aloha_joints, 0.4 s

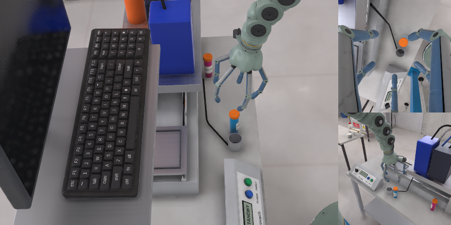R joints 56 11 14 25 -29 12 -149, 253 -459 211, 15 -16 -98, -10 98 -18, 107, tips 0 -66 192, 54 -18 192, 33 46 192, -33 46 192, -54 -17 192. Torso joints 231. Camera 1037 238 1381, -39 -51 -76, -72 68 -9
[0.983, 0.197, 0.240, 0.429, -0.507, 0.210, -2.601, 0.59, 0.000, -0.066, 0.192, 0.054, -0.018, 0.192, 0.033, 0.046, 0.192, -0.033, 0.046, 0.192, -0.054, -0.017, 0.192, 0.231]

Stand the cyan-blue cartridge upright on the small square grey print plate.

[1.143, 0.240, 0.222, 0.481, -0.606, 0.084, -2.628, 0.40, 0.000, -0.051, 0.192, 0.035, -0.011, 0.192, 0.022, 0.030, 0.192, -0.022, 0.030, 0.192, -0.035, -0.011, 0.192, 0.231]
